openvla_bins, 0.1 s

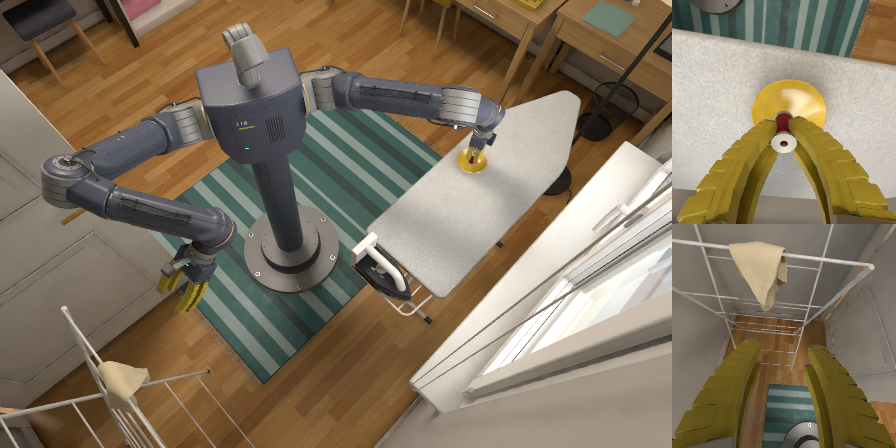R -412 191 1143, -53 76 37, -70 -64 32, 57. L 532 -261 1724, 6 46 89, 52 -77 37, 12. Camera 2391, -1 -43 -90

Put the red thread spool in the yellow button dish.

128 128 128 128 128 128 129 130 130 133 128 128 128 15
